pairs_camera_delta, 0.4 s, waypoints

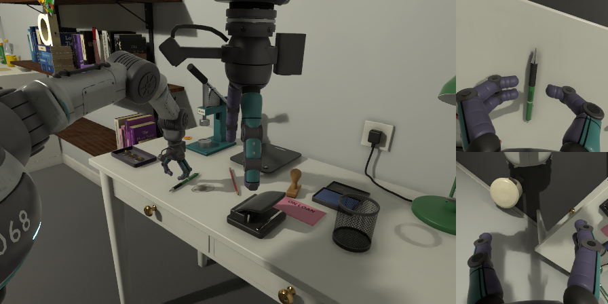R 14 -1 278, -3 93 38, -7 -38 92, 83, tips 0 -50 96, 8 49 97, -8 49 97. L -146 72 885, -3 93 38, -86 -22 47, 25, tips 0 19 84, 8 -18 85, -8 -18 85. Camera 441, 3 -93 -38

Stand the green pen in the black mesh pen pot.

R: position x=+0 y=+0 z=+0 | L: position x=-1 y=+34 z=+15 rotation rx=+0.0 ry=+0.5 rz=+0.2 thumb thumb_x=+0 thumb_y=+1 thumb_z=+0 index index_x=+0 index_y=+0 index_z=+0 middle middle_x=+0 middle_y=+0 middle_z=+0
